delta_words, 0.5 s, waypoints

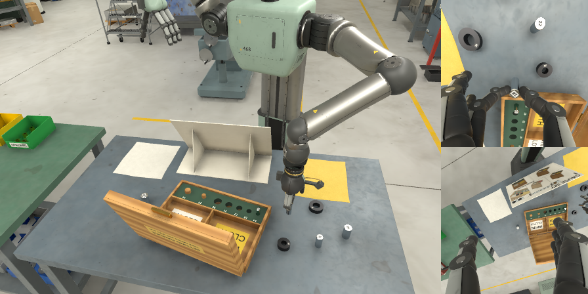R -238 310 1063, 0 100 0, 83 0 -55, 126, tips 0 -75 145, 23 74 147, 0 74 147, -23 74 147. L 189 799 703, -1 100 0, -43 0 -90, 12, tips 0 16 145, 23 -79 144, 0 -13 147, -23 -77 145. Base. Camera 919, -4 61 79, 100 7 0

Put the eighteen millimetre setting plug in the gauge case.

R left 2 down 1 tipaway 0 L left 87 up 3 away 32 tipaway 0 close 11t500485494i500500500m500524489r500500500 B500500500
